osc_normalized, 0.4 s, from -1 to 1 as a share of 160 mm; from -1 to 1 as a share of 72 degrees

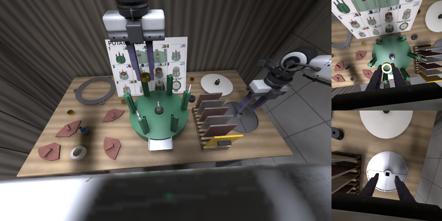R 433 -416 79, 0 0 -100, 2 -100 0, 58. L 452 49 281, 0 1 -100, 2 -100 -1, 33. Base. Head -3 56. Camera 141 -4 526, 56 -3 -83, -5 -100 0

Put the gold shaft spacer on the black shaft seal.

[0.000, 0.000, 0.000, 0.000, 0.000, 0.000, 0.09, -0.023, -0.191, -0.314, 0.000, 0.000, 0.000, 0.99, 0.000, 0.000, 0.000, 0.000, 0.000]
